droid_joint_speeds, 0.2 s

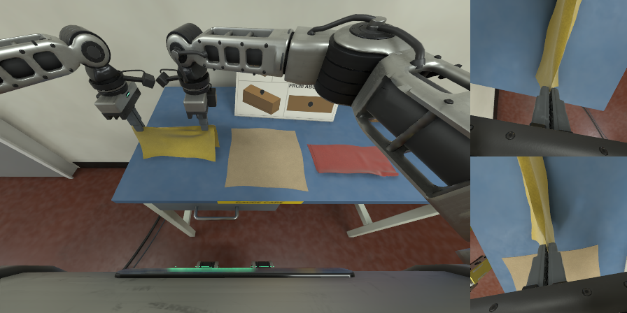R joints 91 -7 -95 62 -86 86 -22, 468 92 987, 0 0 -100, 100 1 0, 3. L joints 91 56 -94 96 90 -87 -50, 465 289 986, 0 0 -100, -100 -1 0, 2. Torso joints 456. Base. Head 0 54. Camera 113 0 1319, 58 0 -81, 0 -100 0

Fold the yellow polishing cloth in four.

[0.07, -0.02, 0.05, -0.06, 0.05, 0.07, -0.04, 0.96, 0.06, -0.03, 0.05, -0.05, 0.04, -0.09, -0.02, 0.99, -0.001, 0.000, 0.000, 0.00, 0.00, 0.00]
